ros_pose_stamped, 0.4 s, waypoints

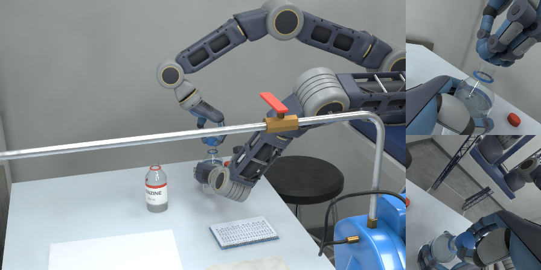R 724 -136 158, 0 0 -100, -94 35 0, 22, tips 13 21 105, 18 57 106, 3 54 105, -10 50 102. L 714 -153 64, -51 -79 -34, -84 54 0, 41, tips 13 -12 104, 18 -65 105, 4 -67 105, -10 -70 102. Camera 1086 1294 787, -21 -90 -38, -97 24 -2
right_pose: {position: {x: 0.7241, y: -0.1365, z: 0.1585}, orientation: {x: -0.572, y: 0.820, z: 0.000, w: 0.001}}
right_gripper: {position: 0.0217}
right_thumb: {thumb_x: 0.0126, thumb_y: 0.0213, thumb_z: 0.1047}
right_index: {index_x: 0.0176, index_y: 0.0572, index_z: 0.1059}
right_middle: {middle_x: 0.0030, middle_y: 0.0540, middle_z: 0.1049}
right_ring: {ring_x: -0.0104, ring_y: 0.0502, ring_z: 0.1024}
left_pose: {position: {x: 0.7142, y: -0.1527, z: 0.0639}, orientation: {x: 0.392, y: -0.718, z: 0.277, w: 0.504}}
left_gripper: {position: 0.0414}
left_thumb: {thumb_x: 0.0131, thumb_y: -0.0118, thumb_z: 0.1043}
left_index: {index_x: 0.0181, index_y: -0.0645, index_z: 0.1050}
left_middle: {middle_x: 0.0036, middle_y: -0.0672, middle_z: 0.1054}
left_ring: {ring_x: -0.0095, ring_y: -0.0699, ring_z: 0.1024}

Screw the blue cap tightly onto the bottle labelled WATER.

right_pose: {position: {x: 0.7233, y: -0.1370, z: 0.1555}, orientation: {x: -0.572, y: 0.821, z: -0.001, w: 0.001}}
right_gripper: {position: 0.0068}
right_thumb: {thumb_x: 0.0150, thumb_y: 0.0374, thumb_z: 0.1005}
right_index: {index_x: 0.0166, index_y: 0.0446, index_z: 0.1020}
right_middle: {middle_x: 0.0033, middle_y: 0.0503, middle_z: 0.1036}
right_ring: {ring_x: -0.0104, ring_y: 0.0509, ring_z: 0.1024}
left_pose: {position: {x: 0.7137, y: -0.1523, z: 0.0609}, orientation: {x: 0.393, y: -0.718, z: 0.276, w: 0.504}}
left_gripper: {position: 0.0269}
left_thumb: {thumb_x: 0.0098, thumb_y: -0.0268, thumb_z: 0.1023}
left_index: {index_x: 0.0176, index_y: -0.0564, index_z: 0.1041}
left_middle: {middle_x: 0.0046, middle_y: -0.0612, middle_z: 0.1044}
left_ring: {ring_x: -0.0105, ring_y: -0.0669, ring_z: 0.1014}
